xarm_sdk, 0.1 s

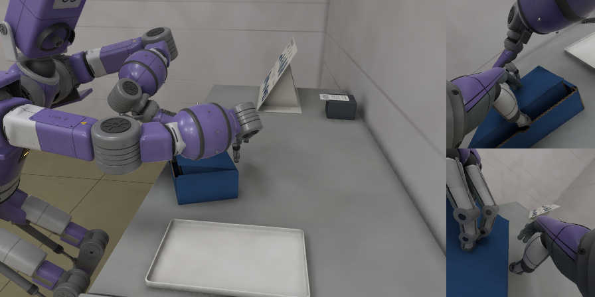R 634 27 859, 0 34 -94, 0 94 34, 58, tips 15 10 124, 24 83 125, 6 84 125, -10 40 66. L 502 -39 872, 27 3 -96, -95 -13 -27, 73, tips 12 -7 126, 24 -95 125, 6 -96 124, -10 -40 66. Base. Camera 619 -945 1300, -2 91 -41, 100 3 1
right.set_servo_cartesian([633.9, 27.2, 858.6, 160.2, -0.1, 179.8])
right.set_gripper_position(515)
right.move_thumb(15.3, 10.2, 124.3)
right.move_index(23.6, 83.0, 125.5)
right.move_middle(5.9, 83.8, 125.5)
right.move_ring(-9.9, 40.2, 66.2)
left.set_servo_cartesian([501.5, -38.5, 872.1, -164.5, -0.5, -82.4])
left.set_gripper_position(648)
left.move_thumb(12.2, -7.4, 125.5)
left.move_index(24.0, -95.2, 125.5)
left.move_middle(6.4, -96.1, 124.1)
left.move_ring(-9.9, -40.2, 65.6)
base.move(0.0, 0.0, 0.0)

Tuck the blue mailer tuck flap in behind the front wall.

right.set_servo_cartesian([645.3, 22.9, 881.4, 160.2, -0.1, 180.4])
right.set_gripper_position(518)
right.move_thumb(16.0, 10.2, 124.3)
right.move_index(23.6, 83.2, 125.5)
right.move_middle(5.9, 83.9, 125.5)
right.move_ring(-9.9, 40.4, 66.1)
left.set_servo_cartesian([498.8, -39.2, 858.9, -166.1, -0.2, -82.9])
left.set_gripper_position(737)
left.move_thumb(15.8, 6.1, 123.5)
left.move_index(23.9, -92.7, 126.0)
left.move_middle(6.0, -92.6, 125.7)
left.move_ring(-9.9, -40.2, 65.5)
